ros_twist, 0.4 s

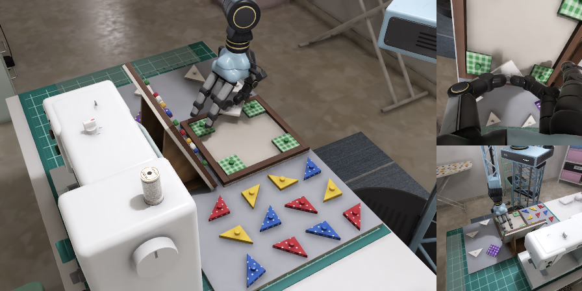R 526 180 78, 3 7 -100, 29 95 8, 6, tips 0 -18 158, 30 108 169, 0 11 160, -30 109 170. Camera 7 1019 863, 41 -60 -69, -84 -55 -2

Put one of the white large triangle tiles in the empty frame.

twist: {linear: {x: -0.054, y: 0.093, z: 0.004}, angular: {x: -0.01, y: 0.01, z: 1.20}}
gripper: {position: 0.000}
thumb: {thumb_x: 0.000, thumb_y: 0.000, thumb_z: 0.000}
index: {index_x: 0.000, index_y: 0.000, index_z: 0.000}
middle: {middle_x: 0.000, middle_y: 0.000, middle_z: 0.000}
ring: {ring_x: 0.000, ring_y: 0.000, ring_z: 0.000}
